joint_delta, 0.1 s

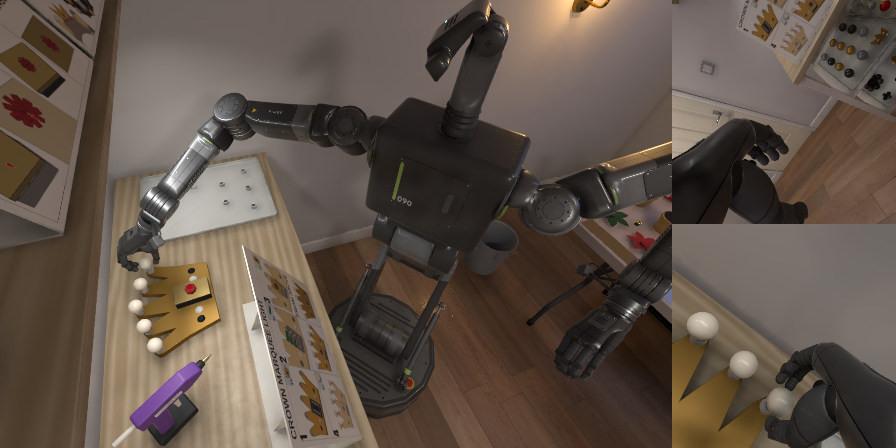R joints 45 80 -69 77 56 -38 54, 431 -631 61, -1 0 -100, 80 -60 -1, 38, tips 15 20 124, 23 73 125, 6 73 125, -10 40 64, -21 38 58. L joints 39 138 -114 139 57 26 -30, 113 434 162, 36 27 -89, -77 63 -11, 60, tips 15 -9 124, 21 -84 125, 4 -84 125, -12 -85 122, -27 -84 111. Torso joints 374. Base. Camera 632 90 896, -58 -31 -75, -53 85 5

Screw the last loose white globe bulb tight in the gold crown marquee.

R497509495466657579254501t500500500i500500500m500500500r500500501l500500501 L500500500500500499500500t500500500i500500500m500500500r500499500l499497498 B500500500
